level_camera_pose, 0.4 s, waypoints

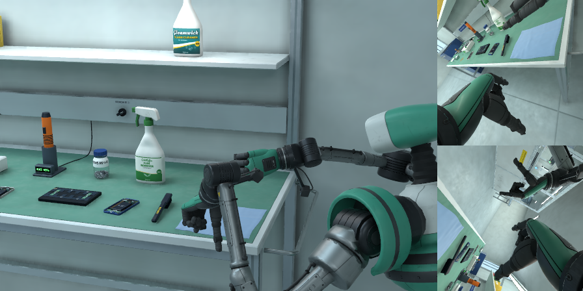R 28 491 1451, -82 24 53, -54 0 -84, 72, tips 15 -12 123, 15 106 124, 6 44 75, -10 40 66, -21 39 60. L -31 585 1247, 0 100 0, 48 0 -88, 72, tips 15 12 123, 16 -106 124, 6 -44 75, -10 -40 66, -22 -39 60. Camera 1493, 0 27 96, 100 0 0
R507623613418524553446500416072t500500500i500500500m500500500r500500500l500500500 L492646562500600500548500412072t500500500i500500500m500500500r500500500l500500500

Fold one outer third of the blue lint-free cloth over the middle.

R507638620444566549441510420072 L492646562500600500548500412071l501501499
